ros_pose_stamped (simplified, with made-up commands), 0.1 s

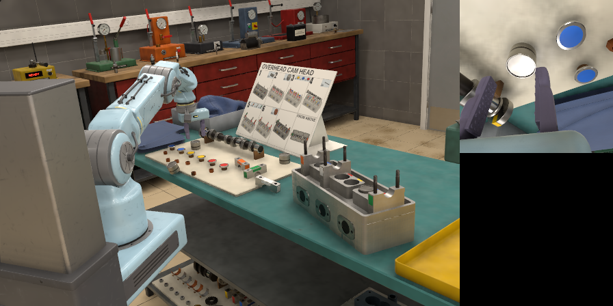R 761 174 66, 0 0 -100, -68 74 0, 46. Base. Camera -688 -627 535, 87 39 -32, 38 -92 -9
pose: {position: {x: 0.7610, y: 0.1741, z: 0.0658}, orientation: {x: -0.362, y: 0.932, z: -0.002, w: 0.000}}
gripper: {position: 0.0461}
base: {forward: 0.0000, left: 0.0000, turn_left: 0.000}

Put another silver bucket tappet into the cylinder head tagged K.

pose: {position: {x: 0.7602, y: 0.1746, z: 0.0508}, orientation: {x: -0.362, y: 0.932, z: -0.002, w: 0.000}}
base: {forward: -0.0001, left: -0.0001, turn_left: 0.000}
